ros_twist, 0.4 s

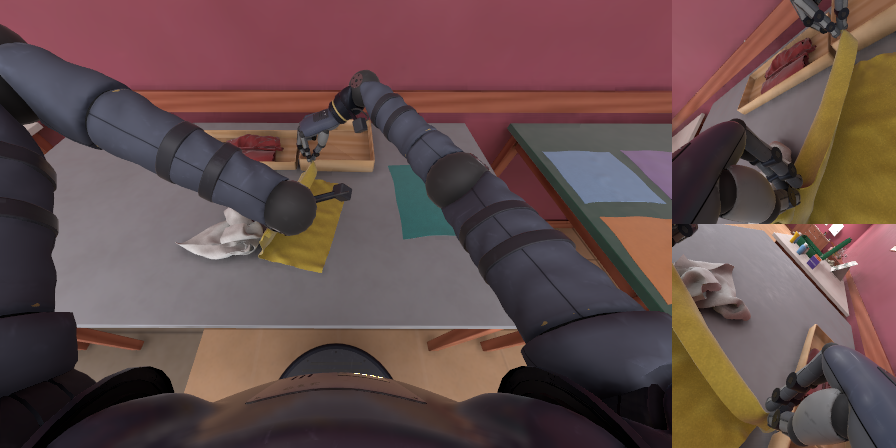R 657 74 112, 5 20 -98, -12 98 19, 0, tips 15 39 125, 24 49 125, 8 51 126, -10 43 56, -22 42 51. L 424 137 112, 5 20 -98, -88 -46 -14, 0, tips 14 -37 125, 24 -49 125, 6 -51 126, -10 -43 56, -22 -41 51. Base. Head 0 54. Camera 123 0 522, 58 0 -81, 0 -100 0

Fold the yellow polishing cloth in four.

right_twist: {linear: {x: -0.019, y: -0.076, z: -0.053}, angular: {x: -0.08, y: 0.01, z: 0.07}}
right_gripper: {position: 0.000}
right_thumb: {thumb_x: 0.000, thumb_y: 0.000, thumb_z: 0.000}
right_index: {index_x: 0.000, index_y: 0.000, index_z: 0.000}
right_middle: {middle_x: 0.000, middle_y: 0.000, middle_z: 0.000}
right_ring: {ring_x: 0.000, ring_y: 0.000, ring_z: 0.000}
right_little: {little_x: 0.000, little_y: 0.000, little_z: 0.000}
left_twist: {linear: {x: -0.019, y: -0.078, z: -0.053}, angular: {x: -0.08, y: 0.02, z: 0.04}}
left_gripper: {position: 0.000}
left_thumb: {thumb_x: 0.000, thumb_y: 0.000, thumb_z: 0.000}
left_index: {index_x: 0.000, index_y: 0.000, index_z: 0.000}
left_middle: {middle_x: 0.000, middle_y: 0.000, middle_z: 0.000}
left_ring: {ring_x: 0.000, ring_y: 0.000, ring_z: 0.000}
left_little: {little_x: 0.000, little_y: 0.000, little_z: 0.000}
cmd_vel: {linear: {x: 0.000, y: 0.000}, angular: {z: 0.000}}
head: {pan: 0.00, tilt: 0.00}
